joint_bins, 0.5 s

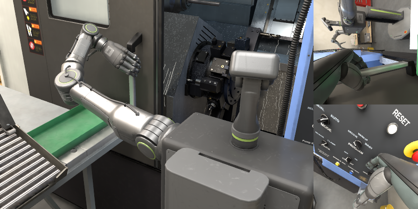R joints 49 126 135 121 -75 51, 337 -368 1290, 0 0 -100, 100 0 0, 114, tips 18 -13 147, 25 124 148, 5 125 149, -15 125 145, -33 123 122. L joints 22 92 61 144 -109 -142, 493 665 1177, 65 -40 -64, 53 84 2, 13, tips 17 -43 145, 24 -78 149, 5 -69 149, -15 -67 145, -32 -70 129. Torso joints 671. Camera -669 -224 1754, 75 49 -45, 55 -84 0

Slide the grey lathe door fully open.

128 128 128 128 128 128 255 128 128 128 128 128 128 128 128 128 128 128 128 128 128 128 128 129 123 126 128 127 0 128 128 128 128 128 128 128 128 128 128 128 128 128 128 128 128
